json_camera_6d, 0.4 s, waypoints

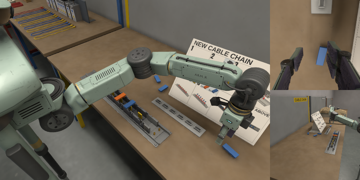R 320 165 628, 3 74 67, 75 -46 48, 46. Base. Camera 643, -4 -74 -67
{"arm": {"position": [0.320, 0.165, 0.628], "rotation": [-0.666, -0.487, 0.565, 0.746, -0.462, 0.480], "gripper": 0.046}, "base": [0.000, 0.000, 0.000]}

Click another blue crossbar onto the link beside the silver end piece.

{"arm": {"position": [0.361, 0.194, 0.625], "rotation": [-0.524, -0.556, 0.645, 0.851, -0.379, 0.365], "gripper": 0.046}, "base": [0.001, 0.000, 0.000]}
